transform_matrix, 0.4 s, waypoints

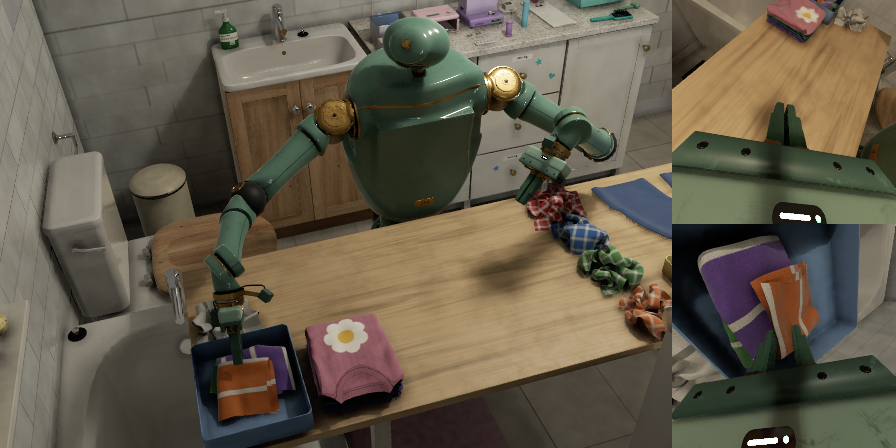R 616 -613 76, 52 -7 -85, 85 -10 52, 22. L 475 129 227, 29 -71 -65, -93 -38 0, 3. Base. Camera 1690 -587 1243, -77 16 -62, 26 96 -7
right matrix: 0.126 0.846 0.518 0.616 0.992 -0.105 -0.069 -0.613 -0.005 0.523 -0.853 0.076; gripper: 0.022
left matrix: 0.248 -0.925 0.287 0.475 -0.599 -0.379 -0.706 0.129 0.762 0.003 -0.648 0.227; gripper: 0.003
base: 0.000 0.000 0.000

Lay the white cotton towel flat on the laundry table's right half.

right matrix: 0.124 0.847 0.517 0.584 0.992 -0.104 -0.067 -0.608 -0.003 0.521 -0.853 0.126
left matrix: 0.248 -0.925 0.287 0.476 -0.599 -0.379 -0.706 0.129 0.762 0.003 -0.648 0.227; gripper: 0.006
